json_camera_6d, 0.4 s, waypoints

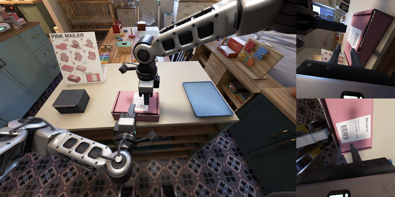R -5 1 455, 0 66 76, 5 -75 65, 30. L -62 48 436, 4 -59 80, -1 80 59, 32. Base. Camera 478, 0 -66 -75
{"right": {"position": [-0.005, 0.001, 0.455], "rotation": [-0.999, -0.038, 0.031, 0.049, -0.754, 0.655], "gripper": 0.030}, "left": {"position": [-0.062, 0.048, 0.436], "rotation": [0.999, 0.033, -0.021, -0.014, 0.804, 0.595], "gripper": 0.032}, "base": [0.000, 0.000, 0.000]}

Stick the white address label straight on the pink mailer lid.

{"right": {"position": [0.067, -0.018, 0.441], "rotation": [-0.999, -0.038, 0.032, 0.050, -0.752, 0.657], "gripper": 0.045}, "left": {"position": [-0.086, 0.029, 0.418], "rotation": [0.999, 0.032, -0.021, -0.013, 0.804, 0.594], "gripper": 0.044}, "base": [0.000, 0.000, 0.000]}
